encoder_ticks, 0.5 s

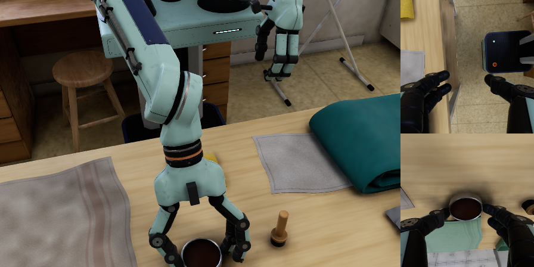R joints -5 72 1 38 -40 57 -88, 914 -153 27, 42 5 -91, 5 100 8, 73, tips 0 -47 177, 15 41 179, -15 56 178. L joints 34 35 57 119 -65 64 35, 491 134 103, 0 -19 -98, -100 0 0, 71, tips 0 48 177, 15 -46 178, -15 -46 178. Torso joints 497. Camera 1260 -251 630, -72 19 -67, 27 96 0
1996,2867,2060,2478,1595,2691,1051,73,0,-47,177,15,41,179,-15,56,178,2438,2444,2699,3407,1304,2778,2447,71,0,48,177,15,-46,178,-15,-46,178,497

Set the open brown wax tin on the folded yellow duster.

1969,2723,2045,2704,1594,2609,1143,57,0,-38,176,15,36,178,-15,57,178,2437,2444,2699,3407,1304,2778,2447,72,0,48,177,15,-47,178,-15,-46,178,497
